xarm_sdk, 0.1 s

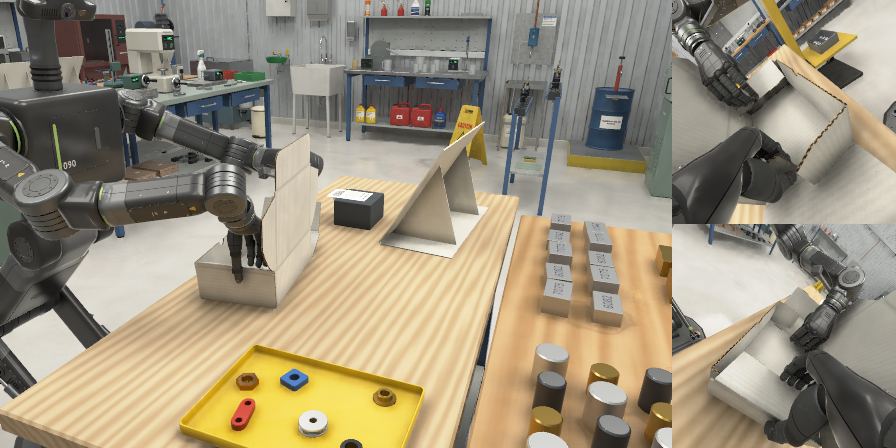R 585 -93 72, 0 -1 -100, -16 99 -1, 58, tips 15 8 124, 21 80 125, 4 81 125, -12 81 122, -28 83 109. L 563 113 17, 1 -1 -100, -12 99 -1, 0, tips 20 -40 123, 22 -52 125, 5 -49 124, -12 -49 120, -27 -49 109. Base. Camera 1115 -909 538, -36 86 -36, 92 38 1
right.set_servo_cartesian([584.7, -92.8, 72.1, -179.7, -0.2, -171.0])
right.set_gripper_position(512)
right.move_thumb(15.2, 7.9, 124.2)
right.move_index(20.6, 80.3, 124.9)
right.move_middle(3.7, 81.2, 125.4)
right.move_ring(-12.2, 81.3, 121.7)
right.move_little(-27.7, 83.0, 108.9)
left.set_servo_cartesian([563.3, 113.5, 16.9, -179.4, 0.4, -173.3])
left.set_gripper_position(0)
left.move_thumb(19.8, -40.1, 123.3)
left.move_index(22.3, -52.4, 124.8)
left.move_middle(5.0, -49.3, 123.6)
left.move_ring(-11.7, -48.8, 119.6)
left.move_little(-26.6, -49.1, 108.9)
base.move(0.0, 0.0, 0.0)

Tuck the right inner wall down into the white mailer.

right.set_servo_cartesian([584.9, -86.6, 73.2, -178.5, -0.1, -171.0])
right.set_gripper_position(398)
right.move_thumb(15.2, 13.9, 124.2)
right.move_index(20.6, 78.3, 124.9)
right.move_middle(3.7, 80.2, 125.4)
right.move_ring(-12.2, 77.3, 121.7)
right.move_little(-27.7, 79.0, 108.9)
left.set_servo_cartesian([562.3, 114.3, 1.3, -180.1, -0.1, -173.5])
left.set_gripper_position(4)
left.move_thumb(19.9, -68.9, 108.9)
left.move_index(19.5, -35.9, 117.2)
left.move_middle(4.7, -43.0, 120.1)
left.move_ring(-11.7, -48.6, 119.5)
left.move_little(-26.9, -49.1, 108.9)
